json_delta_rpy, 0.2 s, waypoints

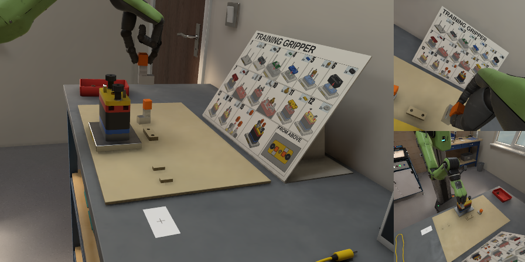R 612 -261 212, 1 1 -100, 93 -37 1, 6, tips 15 33 124, 15 63 125, 7 45 63, -10 43 56. Base. Camera 258 -916 340, 58 73 -36, 80 -59 9

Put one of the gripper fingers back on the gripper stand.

{"arm": {"position": {"x": -38.0, "y": 42.8, "z": 0.0}, "rotation": {"roll": 0.1, "pitch": 0.6, "yaw": 6.7}, "grip": 0.00, "thumb": {"thumb_x": 1.7, "thumb_y": 11.8, "thumb_z": -3.3}, "index": {"index_x": 1.6, "index_y": -11.8, "index_z": -3.8}, "middle": {"middle_x": 0.0, "middle_y": 0.0, "middle_z": -0.1}, "ring": {"ring_x": 0.0, "ring_y": -0.9, "ring_z": 0.5}}, "base": {"forward": 0.1, "left": 0.0, "turn_left": 0.0}}
